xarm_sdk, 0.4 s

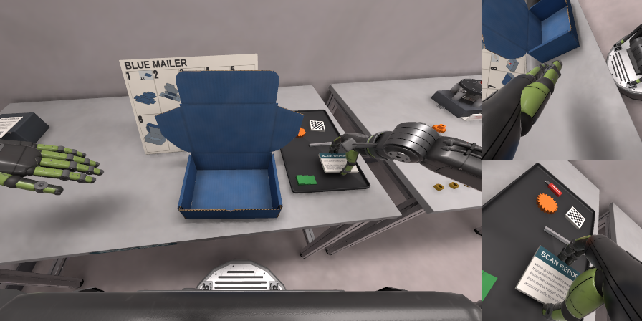R 443 -316 868, 1 0 -100, 100 1 1, 69, tips 15 4 124, 23 88 125, 6 89 125, -10 42 56, -22 42 51. L 271 415 984, -5 13 -99, -34 93 14, 29, tips 55 -104 74, 27 -143 97, 4 -153 102, -17 -145 98, -40 -122 85. Base. Head 0 52. Camera 95 0 1314, 62 0 -79, 0 -100 0
right.set_servo_cartesian([442.6, -316.4, 867.7, 179.6, 0.0, 90.8])
right.set_gripper_position(612)
right.move_thumb(15.0, 4.4, 124.4)
right.move_index(23.4, 88.4, 125.2)
right.move_middle(6.4, 88.6, 125.4)
right.move_ring(-10.4, 42.3, 56.1)
right.move_little(-22.0, 41.8, 51.4)
left.set_servo_cartesian([270.8, 415.4, 984.3, 172.1, -0.1, -160.2])
left.set_gripper_position(258)
left.move_thumb(55.1, -103.9, 74.1)
left.move_index(26.9, -143.1, 97.2)
left.move_middle(4.0, -153.1, 102.4)
left.move_ring(-17.2, -144.6, 97.9)
left.move_little(-39.8, -122.4, 85.1)
base.move(0.0, 0.0, 0.0)
head.move(-0.1, 52.0)

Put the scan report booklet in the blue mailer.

right.set_servo_cartesian([440.8, -315.2, 883.0, 179.6, 0.0, 92.8])
right.set_gripper_position(482)
right.move_thumb(16.1, 21.1, 124.2)
right.move_index(22.8, 79.7, 125.2)
right.move_middle(6.4, 81.0, 124.9)
right.move_ring(-10.6, 42.6, 55.8)
right.move_little(-21.3, 41.0, 52.0)
left.set_servo_cartesian([270.7, 415.4, 984.3, 172.1, -0.1, -160.2])
left.move_index(26.8, -143.2, 97.1)
left.move_middle(3.4, -152.4, 103.0)
